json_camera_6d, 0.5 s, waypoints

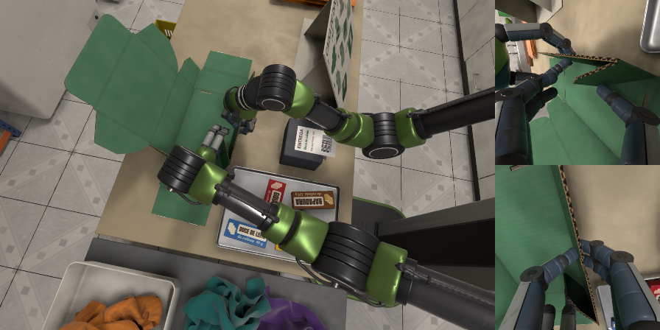R -28 -114 755, -10 32 94, 93 37 -2, 0, tips 0 -6 144, 12 6 146, -12 9 145. L -77 -63 717, 29 -55 78, -25 74 62, 53, tips 0 35 145, 12 -35 146, -12 -35 147. Base. Camera 727, 5 -34 -94
{"right": {"position": [-0.028, -0.114, 0.755], "rotation": [0.353, -0.874, 0.333, 0.930, 0.367, -0.024], "gripper": 0.000, "thumb": [0.000, -0.006, 0.144], "index": [0.012, 0.006, 0.146], "middle": [-0.012, 0.009, 0.145]}, "left": {"position": [-0.077, -0.063, 0.717], "rotation": [0.924, 0.374, -0.078, -0.249, 0.745, 0.619], "gripper": 0.053, "thumb": [0.000, 0.035, 0.145], "index": [0.012, -0.035, 0.146], "middle": [-0.012, -0.035, 0.147]}, "base": [0.000, 0.000, 0.000]}

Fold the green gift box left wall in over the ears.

{"right": {"position": [-0.027, -0.113, 0.758], "rotation": [0.354, -0.874, 0.333, 0.930, 0.366, -0.029], "gripper": 0.000, "thumb": [0.000, 0.012, 0.135], "index": [0.012, -0.011, 0.137], "middle": [-0.012, -0.014, 0.133]}, "left": {"position": [-0.106, -0.043, 0.700], "rotation": [0.962, 0.271, -0.041, -0.190, 0.765, 0.615], "gripper": 0.052, "thumb": [0.000, 0.035, 0.145], "index": [0.012, -0.034, 0.147], "middle": [-0.012, -0.034, 0.147]}, "base": [0.000, 0.000, 0.000]}
